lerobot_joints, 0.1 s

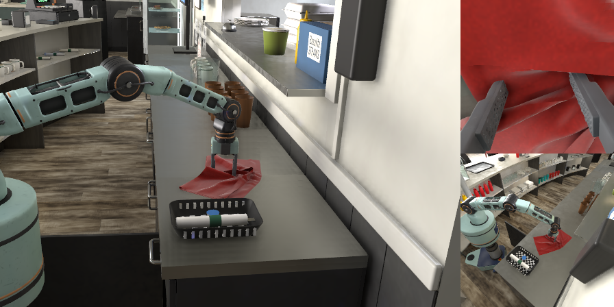R joints 24 69 6 47 -6 64 -59, 725 -278 7, 0 0 -100, 64 -77 0, 59. Torso joints 210. Camera -525 -1164 642, 77 53 -34, 58 -81 4
{"j1.pos": 24.0, "j2.pos": 69.2, "j3.pos": 5.8, "j4.pos": 46.5, "j5.pos": -5.9, "j6.pos": 64.2, "j7.pos": -59.0, "grip.pos": 74, "t1.pos": 210.4}

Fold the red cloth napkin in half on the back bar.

{"j1.pos": 25.6, "j2.pos": 68.3, "j3.pos": 9.0, "j4.pos": 49.3, "j5.pos": -9.4, "j6.pos": 62.8, "j7.pos": -76.0, "grip.pos": 75, "t1.pos": 210.3}
